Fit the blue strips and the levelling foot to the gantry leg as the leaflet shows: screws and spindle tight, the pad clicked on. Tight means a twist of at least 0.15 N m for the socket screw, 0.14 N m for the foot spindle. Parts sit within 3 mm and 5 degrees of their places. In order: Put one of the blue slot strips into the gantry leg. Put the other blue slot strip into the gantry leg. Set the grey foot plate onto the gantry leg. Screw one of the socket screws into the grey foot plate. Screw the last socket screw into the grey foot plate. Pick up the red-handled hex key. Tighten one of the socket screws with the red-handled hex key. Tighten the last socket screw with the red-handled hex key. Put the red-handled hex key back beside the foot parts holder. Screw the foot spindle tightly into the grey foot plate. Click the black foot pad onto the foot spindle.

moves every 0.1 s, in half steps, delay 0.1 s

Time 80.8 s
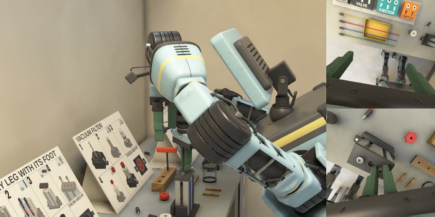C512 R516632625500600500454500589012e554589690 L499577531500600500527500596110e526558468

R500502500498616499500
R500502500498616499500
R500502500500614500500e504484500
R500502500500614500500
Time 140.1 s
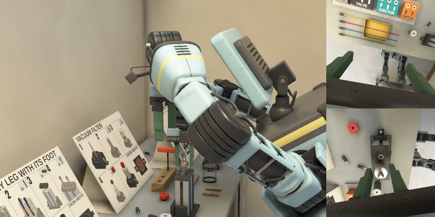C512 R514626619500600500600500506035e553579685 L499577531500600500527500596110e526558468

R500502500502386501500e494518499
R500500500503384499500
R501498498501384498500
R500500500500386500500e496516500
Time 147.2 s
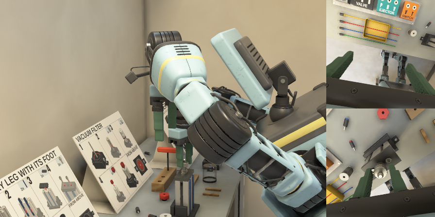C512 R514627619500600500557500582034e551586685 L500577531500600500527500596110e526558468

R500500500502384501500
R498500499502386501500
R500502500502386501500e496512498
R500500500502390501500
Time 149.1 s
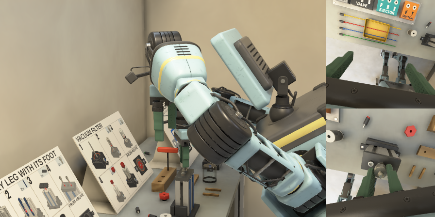C512 R514627619500600500491500600025e551586685 L500577531500600500527500596110e526558468

R499500502497616501500
R499500502499614502500
R499500502497614501500e507480499
R499500502497616501500
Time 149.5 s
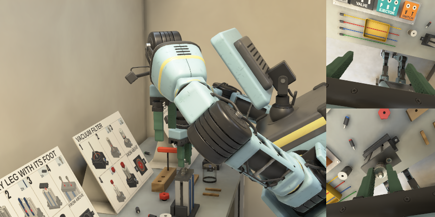C512 R514627619500600500571500571025e552582685 L500577531500600500527500596110e526558468

R499500502499614502500
R499500502499610502500e509478500
R499500502499606502500
R499500502499608502500
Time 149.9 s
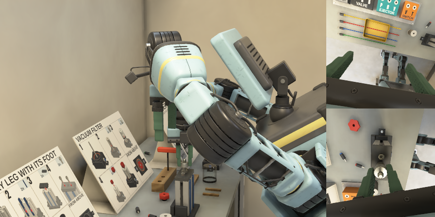C512 R514627619500600500600500492025e554577684 L499577531500600500527500596110e526558468

R499500502499612502500
R499500502499616502500
R499500502499616502500
R499500502499614502500
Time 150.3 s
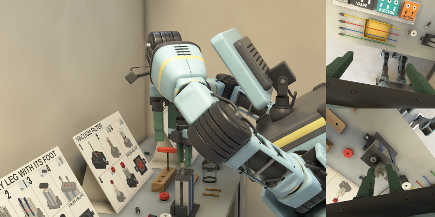C512 R514627619500600500568500427025e555574684 L500577531500600500527500596110e526558468

R499500502499616502500e509476495
R499500502499616502500
R498500504499612502500e511472494
R498500504500588500500
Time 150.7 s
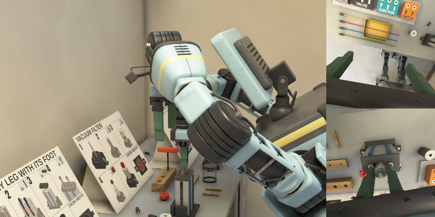C512 R514627619500600500475500403025e556569683 L500577531500600500527500596110e526558468

R498500504500558500500
R498500504499542502500
R498500504499538502500
R498500504500538500500
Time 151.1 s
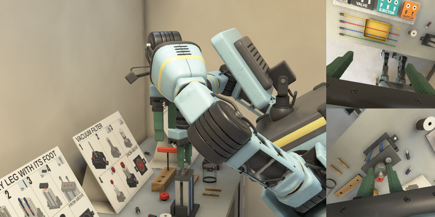C512 R514627619500600500430500428025e558566682 L500577531500600500527500596110e526558468

R498500504500540500500
R498500504499564502500e510480493
R498500504499594502500
R498500504499588502500
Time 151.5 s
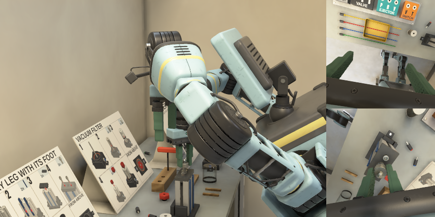C512 R514627619500600500409500459025e559563681 L499577531500600500527500596110e526558468

R498500504499566502515e503494499
R498500504499538502510
hold
hold
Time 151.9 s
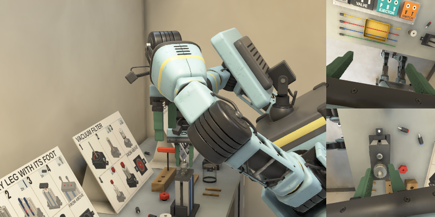C512 R514627619500600500400500508032e560560680 L500577531500600500527500596110e526558468

hold
R500500500500482500500
R500500500501458498500e492520508
R500500500503428499500e485538513
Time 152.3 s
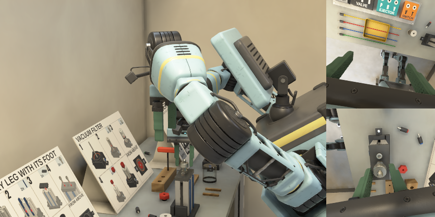C512 R514627619500600499400500505035e560561680 L499577531500600500527500596110e526558468

R500502500502402501500
R501502498500390500500
R501500498500386500500
R500500500502384501500
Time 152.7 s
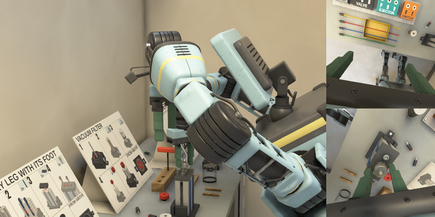C512 R514627619500600500420500440035e557569683 L499577531500600500527500596110e526558468

R500500500502384501500e493520506
R500500500501386498500
R500500500501386498500
R498502499500388500500
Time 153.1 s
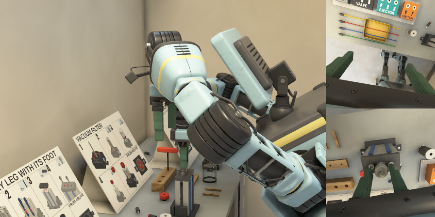C512 R514627619500600500484500401035e555574684 L499577531500600500527500596110e526558468

R500500500502394501500e499506502
R500500500502392501500
R501500498500388500500e496512500
R500500500500386500500
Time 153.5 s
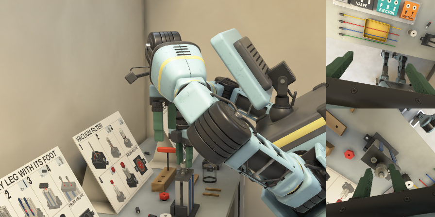C512 R514627619500600500572500430035e554578685 L499577531500600500527500596110e526559468

R500500500502386501500
R500500500503386499500e492518499
R500500500501386498500
R500500500500386500500
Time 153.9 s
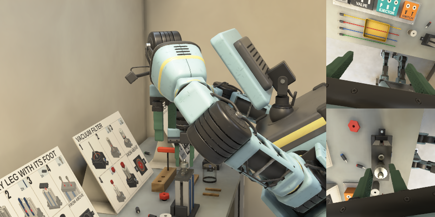C512 R514627619500600500599500510035e552582685 L499577531500600500527500596110e526558468

R500500500500384500500e496516500
R500500500502384501500
R501500498502386501500
R500502500503386499500e495512498
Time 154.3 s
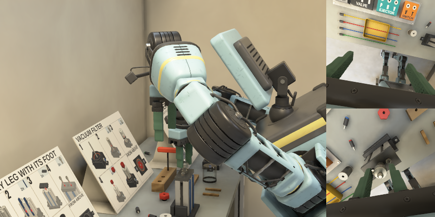C512 R514627619499600500555501583035e551586685 L499577531500600500527500596110e526559468

R500500500502386501500
R500500500500386500500
R500500500501386498500
R500500500503402499500
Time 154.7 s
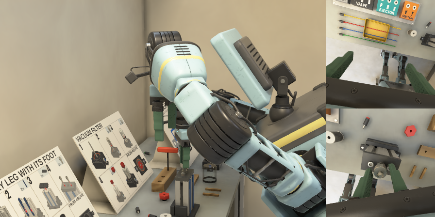C512 R514627619500600500471500596035e550590685 L500577531500600500527500596110e526558468

R500500500502428501465e498504499
R500500500500456500500
R500500500
R500500500500498500500
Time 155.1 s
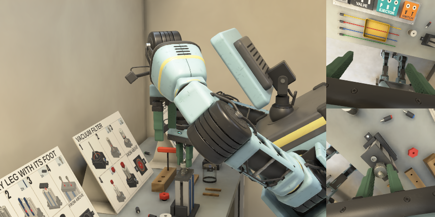C512 R514627619500600500424500565026e549592685 L500577531500600500527500596110e526558468

hold
hold
R500500500500504500500
R500500500500522500500
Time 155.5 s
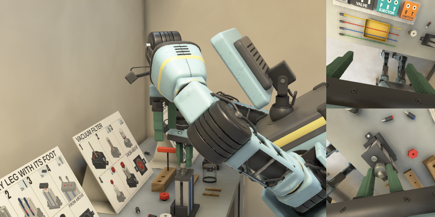C512 R514627619500600500423500564025e549592685 L499577531500600500527500596110e526558468

R500502500500546500500
R500502500500578500500
R500502500498602499500e505484502
R500502500497612501500
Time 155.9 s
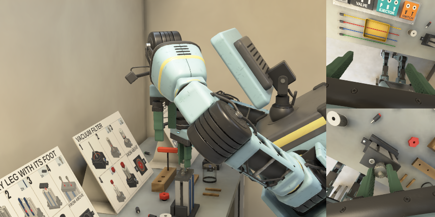C512 R514627619500600500459500591025e549591684 L500577531500600500527500596110e526558468

R499502502497614501500
R499502502498616499500e504484500
R499502502498616499500
R499502502497614501500
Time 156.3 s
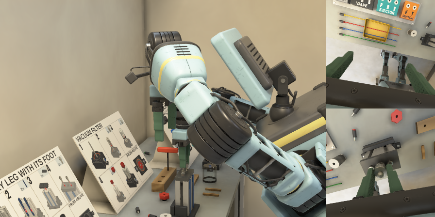C512 R514627619500600500544500590025e551587685 L500577531500600500527500596110e526558468

R499502502497614501500e508478501
R499502502497616501500
R499502502499616502500
R499502502499614502500
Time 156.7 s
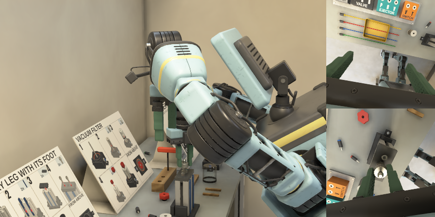C512 R514627619500600500597500523025e552583685 L500577531500600500527500596110e526558468

R499502502499614502500e509476500
R499502502499616502500
R499502502499616502500
R499502502499614502500
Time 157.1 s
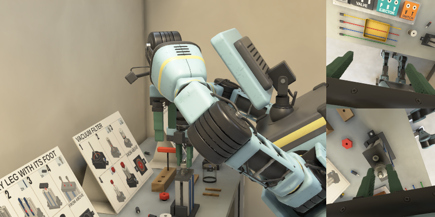C512 R514627619500600500579500439025e553579685 L500577531500600500527500596110e526558468

R499502502499614502500e511476500
R499502502500616500500
R499502502500616500500
R499502502498616499500e511474496
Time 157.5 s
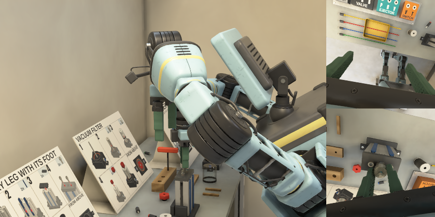C512 R514627619500600500515500401025e555574684 L500577531500600500527500596110e526558468

R499502502497614501500
R499502502499614502500
R499500502500616500500
R498500504499616502500e512470492
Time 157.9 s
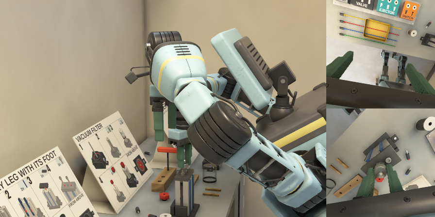C512 R514627619500600500433500425025e557569683 L500577531500600500527500596110e526558468

R498500504499610502500
R498500504499588502500
R498500504499562502514
R498500504499532502509
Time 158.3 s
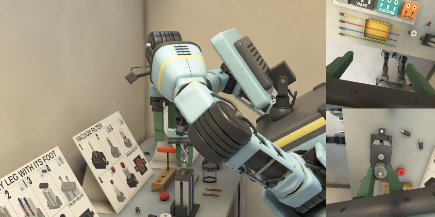C512 R514627619500600500400500501026e558563681 L500577531500600500527500596110e526558468

hold
hold
R501500498500496500500
R501500498500478500500
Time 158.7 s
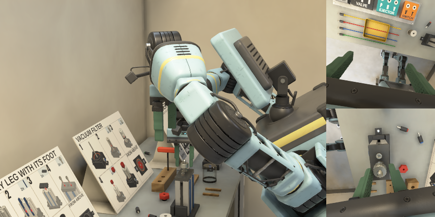C512 R514628619500600500401500510034e559563681 L499577531500600500527500596110e526558468

R500500500500456500500e497506501
R500500500501426498500
R500500500503402499500
R500502500502392501500
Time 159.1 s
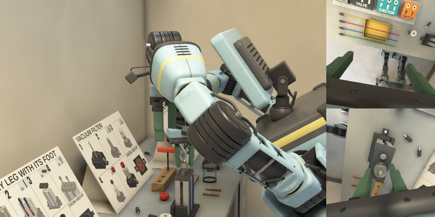C512 R514627619500600500403500476034e558565682 L500577531500600500527500596110e526558468

R500500500500390500500e492522508
R500500500500390500500
R500500500502390501500
R500502500502388501500
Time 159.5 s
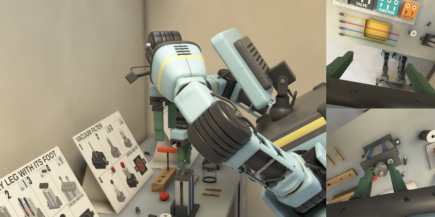C512 R514628619500600500462500407034e556570683 L500577531500600500527500596110e526558468

R500500500501390498500e492520503
R500500500501390498500
R499500497500390500500
R500500500500390500500
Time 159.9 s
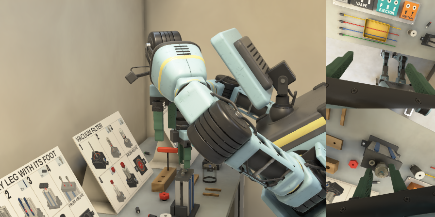C512 R514628619500600500545500411034e554575684 L500577531500600500527500596110e526558468

R500500500502390501500e495516502
R500500500502390501500
R501500498500390500500
R500502500500390500500e497518503
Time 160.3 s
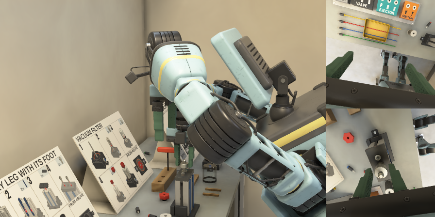C512 R514627619500600500593500464034e553580685 L500577531500600500527500596110e526558468

R500500500502394501500
R500498500502416501500
R500500500501442498466
R500502500501470498500
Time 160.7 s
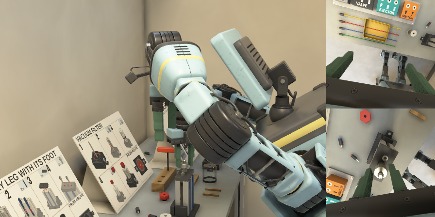C512 R514627619499600500590501543034e552584685 L500577531500600500527500596110e526558468

R500502500500492500500
hold
hold
hold
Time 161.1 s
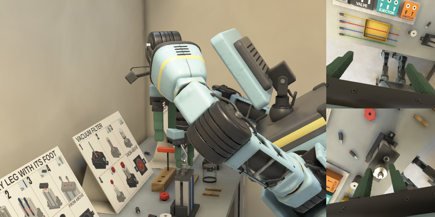C512 R514628619500600500586500550028e552585685 L500577531500600500527500596110e526558468

hold
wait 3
R500500500500520500500
R500500500500544500500
R500500500500572500500e503482497
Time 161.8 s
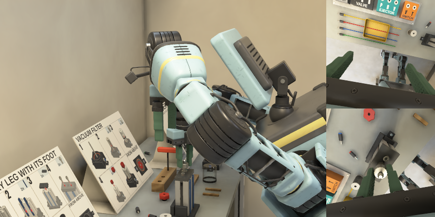C512 R514628619500600500589500545025e552584685 L499577531500600500527500596110e526558468

R500500500500594500500
R500500500498604499500
R500500500497606501500e507480499
R500500500499606502500
